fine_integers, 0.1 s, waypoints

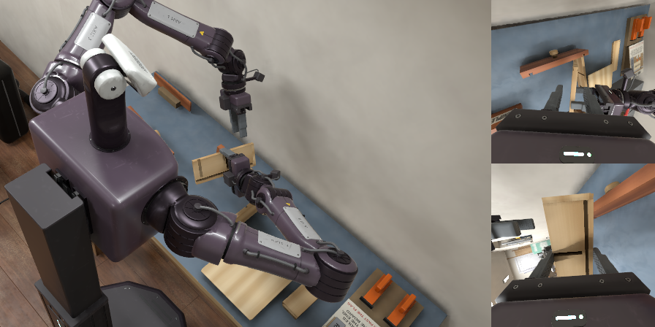R 426 -20 172, 29 82 -50, -17 -47 -87, 74. L 502 9 241, -18 -47 -86, -29 -81 50, 40. Base. Camera -322 -585 1367, 52 35 -78, 68 -72 13
42625,-2004,17214,-20711,3614,-2019,7449,50238,911,24127,25821,-4512,-1318,4022,0,0,0

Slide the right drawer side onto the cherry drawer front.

42606,-2035,16440,-20734,3663,-2003,6452,50137,858,24161,25826,-4515,-1326,4022,-21,-18,0
